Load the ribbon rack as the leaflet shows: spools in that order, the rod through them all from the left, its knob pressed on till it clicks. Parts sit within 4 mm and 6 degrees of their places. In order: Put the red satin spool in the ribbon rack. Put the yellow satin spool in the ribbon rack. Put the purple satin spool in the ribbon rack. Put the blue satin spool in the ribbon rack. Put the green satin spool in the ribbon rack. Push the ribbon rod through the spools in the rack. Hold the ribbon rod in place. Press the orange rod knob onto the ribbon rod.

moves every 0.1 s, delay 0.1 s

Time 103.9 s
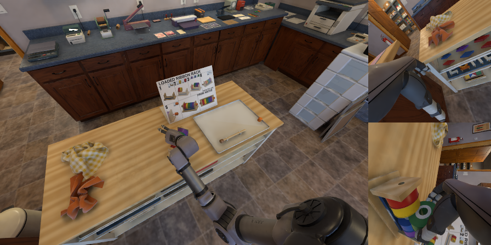C552 R486671355520569570402508521064t516493622i523572626m505570627r480645597l456622586e538656253 L391682199500600500567500426096t515512623i526395624m505394625r484394622l460398603e443622108 E458552

R499505500
R499505500
R500503500
hold
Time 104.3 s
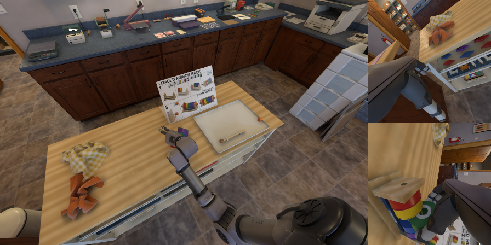C552 R485673355520569569402508521064t516493622i523572626m505570627r480645597l456622586e538656253 L391682199500600500567500426096t515512623i526395624m505394625r484394622l460398603e443622108 E458552

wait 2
R500501500
R500502500
R500503500
R500505501
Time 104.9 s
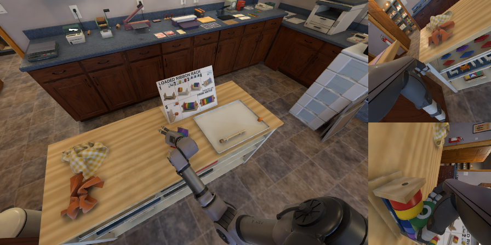C552 R485673355520569570402508521064t516493622i523572626m505570627r480645597l456622586e539656252 L391682199500600500567500426096t515512623i526395624m505394625r484394622l460398603e443622108 E458552

R500506501
R500505500500499500500
R500505500
R500506500
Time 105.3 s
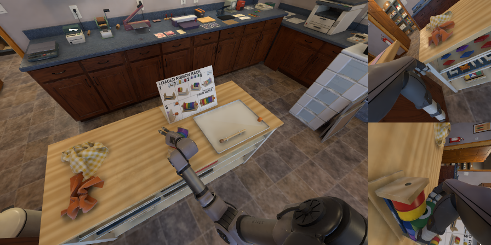C552 R485675355520569570402508520064t516493622i523572626m505570627r480645597l456622586e539656252 L391682199500600500567500426096t515512623i526395624m505394625r484394622l460398603e443622108 E458552

R500506500
R499505500
R499505500
R500505501
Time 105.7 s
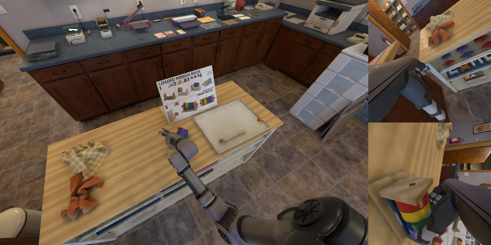C552 R485678355520569570402508520064t516493622i523572626m505570627r480645597l456622586e540657252 L391682199500600500567500426096t515512623i526395624m505394625r484394622l460398603e443622108 E458552

R500504501
R500504500
R500504500
R500504499499500500500
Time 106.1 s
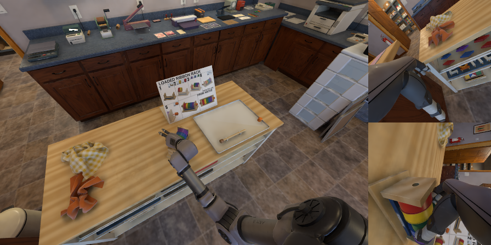C552 R485680356520569570402508520064t516493622i523572626m505570627r480645597l456622586e540657252 L391682199500600500567500426096t515512623i526395624m505394625r484394622l460398603e443622108 E458552

R500503500
R499503500
R499503500
R500502499
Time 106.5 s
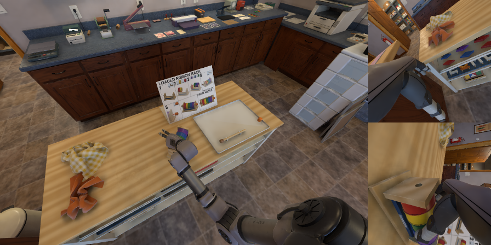C552 R485682356520570569402508520064t516493622i523572626m505570627r480645597l456622586e541657252 L391682199500600500567500426096t515512623i526395624m505394625r484394622l460398603e443622108 E458552

hold
R501500500
hold
hold
hold
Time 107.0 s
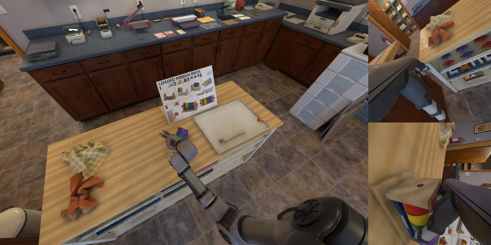C552 R485682355520570569402508520064t516493622i523572626m505570627r480645597l456622586e541657252 L391682199500600500567500426096t515512623i526395624m505394625r484394622l460398603e443622108 E458552

Rt498494500i501512501m500509501
Rt499499502m500513503
Rt500503502i501513500m500513502
Rt499497499i501513499m500511500
Rt499495499i501512499m500508499
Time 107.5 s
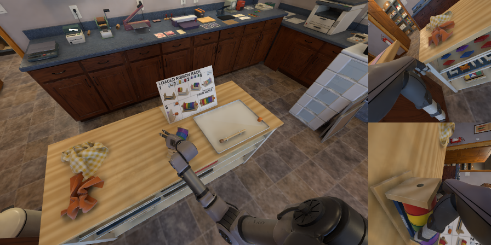C552 R485682355520570569402508520077t515491624i524584627m505582629r480645597l456622586e541657252 L391682199500600500567500426096t515512623i526395624m505394625r484394622l460398603e443622108 E458552

Rm500508498
Ri501506499m500508498
Ri500504499m500508498
Rt500501500m500508498
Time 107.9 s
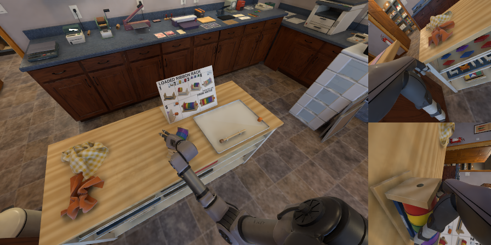C552 R485682355520570569402508520093t514486622i525596626m505592627r480645597l456622586e541657252 L391682199500600500567500426096t515512623i526395624m505394625r484394622l460398603e443622108 E458552

Rm500505499
Ri500501500
hold
Rt500501501
hold
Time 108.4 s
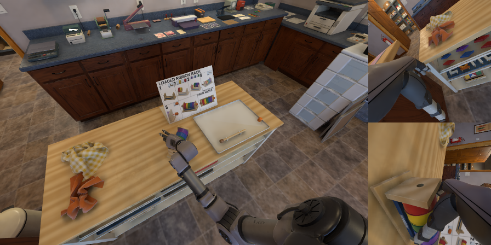C552 R485682355520570569402508520096t514487622i525600625m505600625r480645597l456622586e541657252 L391682199500600500567500426096t515512623i526395624m505394625r484394622l460398603e443622108 E458552

hold
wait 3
R500497500e500497500 L500497500e500497500
R500492500e500491500 L500491500e500491500
R499485500e500485500 L500485500e500485500
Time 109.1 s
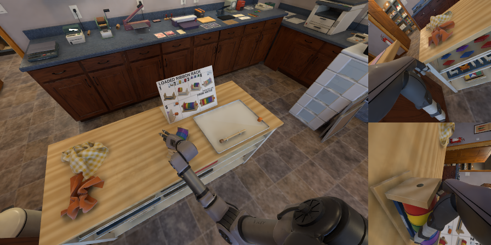C552 R485682355520570569402508520096t514488623i525600625m505600625r480645597l456622586e541656252 L391681199500600500567500426096t515512623i526395624m505394625r484394622l460398603e443622108 E458552

R499480500e500481500 L500481500e499479499
R500475500e499479500 L500475500e494472497
R500475500e500479500 L500474500e493470497
R500478500e500480500 L499478499e497476499
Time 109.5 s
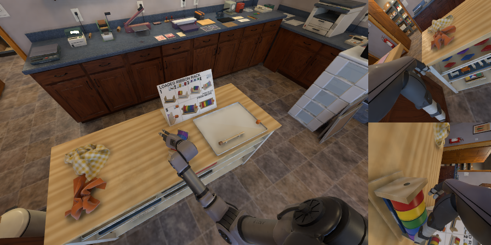C551 R492679357520570569402508520096t514488623i525600625m505600625r480645597l456622586e547655254 L397678202500600500567500425096t515512623i526395624m505394625r484394622l460398603e447618110 E458552

R500480500e500480500 L500481499e500480500
R500480500e500480500 L501480500e500480500
R500481500e500480500 L500481500e501482500
R500481500e501480500 L499481500e501481500
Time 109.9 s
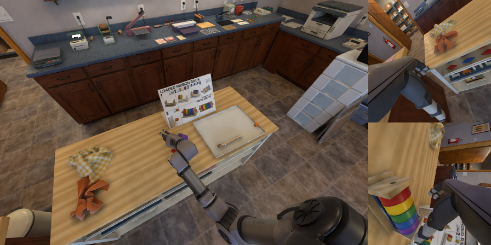C552 R487676359520570569402508521096t514488623i525600625m505600625r480645597l456622586e542652255 L392676203500600500566500425096t515512623i526395624m505394625r484394622l460398603e441615111 E458552

R501481500e501480500 L500481500e501480500
R500481500e500480500 L500481500e501481500
R500480500e500480500 L500480500e500480500
R500479500e500479500 L500479500e500479500
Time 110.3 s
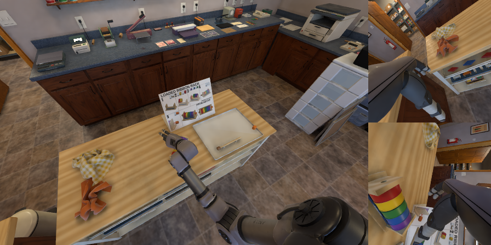C552 R489679355520570569402508520096t514488623i525600625m505600625r480645597l456622586e544654252 L394678199500600500567500426096t515512623i526395624m505394625r484394622l460398603e444616107 E458552

R500480500e500480500 L500481499e501480500
R500481500e500480500 L500481500e501480500
R500483500e500480500 L500482500e503484501
R500487500e501481499 L500487500e509492504
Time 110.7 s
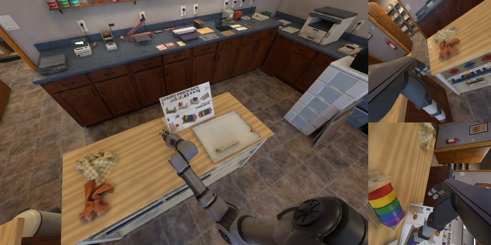C552 R493680357520570569402508520096t514488623i525600625m505600625r480645597l456622586e548655254 L398679201500600500567500425096t515512623i526395624m505394625r484394622l460398603e448617109 E458552

R500494500 L501494500e507498503
hold
hold
hold
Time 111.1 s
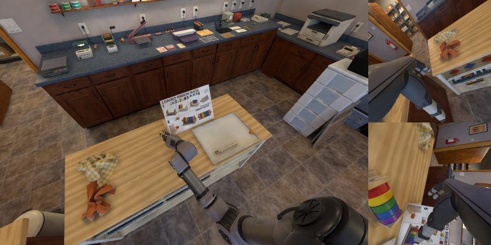C552 R487681355520570569402508520096t514488623i525600625m505600625r480645597l456622586e542655251 L392680199500600500567500425096t515512623i526395624m505394625r484394622l460398603e444620108 E458552

hold
Rt501504501i500497500m500497500
Rt501508501i499490501m500487500
Rt502512502i499487502
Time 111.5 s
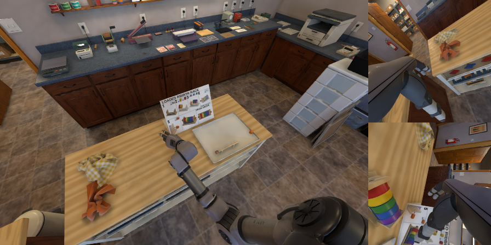C553 R487680355520570569402508520092t515490624i525598625m505598625r480645597l456622586e542655251 L392680199500600500566500425096t515512623i526395624m505394625r484394622l460398603e444620108 E458552

Rt501508501i499487501m500488500
Rt500503501i499488500m500490500
Rm500490500
Ri499494499m500492500
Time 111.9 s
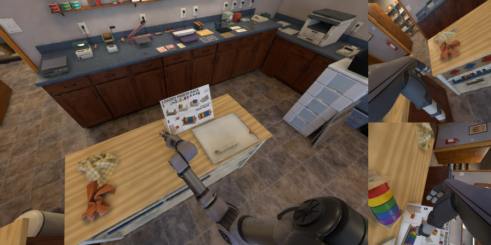C553 R487680355520570569402508520067t516499625i524581627m505582626r480645597l456622586e542655251 L392680199500600500566500425096t515512623i526395624m505394625r484394622l460398603e444620108 E458552

Rt500503500i500495499
Rt501505500
Rt501509500m500499500
Rt502511500
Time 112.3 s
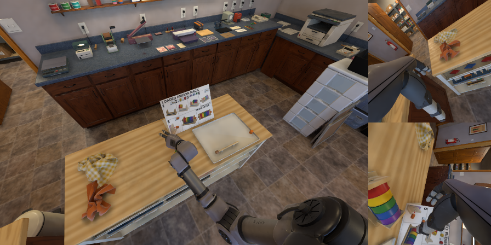C553 R487680355520570569402508520057t516503626i523575625m505576625r480645597l456622586e542655251 L392680199500600500566500425096t515512623i526395624m505394625r484394622l460398603e444620108 E458552

Rt502512499
R501500500t501510499
R505501501499501502500
R511502501498503504500
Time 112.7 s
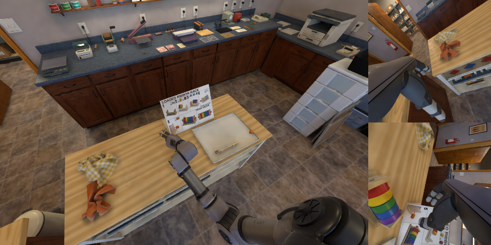C553 R487680355520570569402507521043t518517625i523575625m505575625r480645597l456622586e542655251 L392680199500600500566500425096t515512623i526395624m505394625r484394622l460398603e443620108 E458552

R522505501497507506500
R531508502495509508500
R535508502494510510500
R537509503494511511500
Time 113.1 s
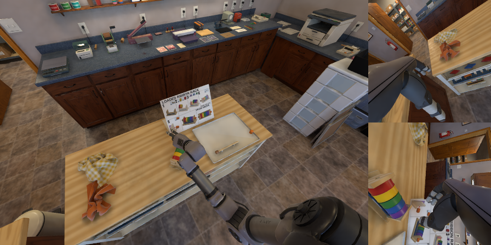C553 R498683355519576562405499531042t518519625i523575625m505575625r480645597l456622586e552656252 L392680199500600500566500425096t515512623i526395624m505394625r484394622l460398603e443620108 E458552

R538510502493511511500
R538510501493511511500
R538509502494511511500
R538509503494511511500
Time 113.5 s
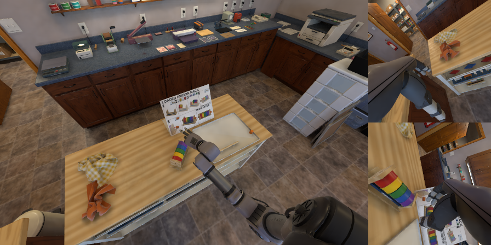C553 R515688356515585551413487547042t518518625i523575625m505575625r480645597l456622586e571656254 L392680199500600500566500425096t515512623i526395624m505394625r484394622l460398603e443620108 E458552

R537508504494511510500
R538509503493511510500
R536512504492511510500
R535516505492511509500
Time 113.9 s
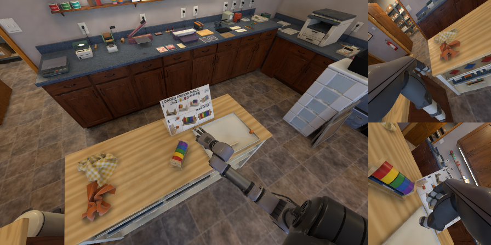C552 R531692356508591540425479563042t518518625i523575625m505575625r480645597l456622586e592650257 L392680199500600500566500425096t515512623i526395624m505394625r484394622l460398603e443620108 E458552

R533520506492512509500 L499500500
R531522505492512509500
R532522504492511509500
R533521504492511508500
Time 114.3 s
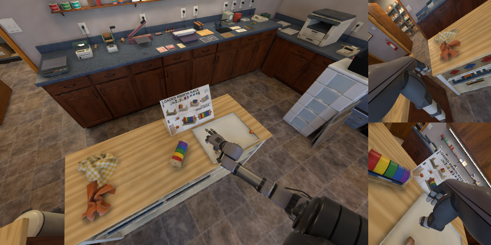C553 R545701358501596527441478578042t518518625i523575625m505575625r480645597l456622586e604643261 L392680199500600500566500425096t515512623i526395624m505394625r484394622l460398603e443620108 E458552

R532523504491511507500
R527526504491509506500
R518529504491506502500
R510530504491503498500
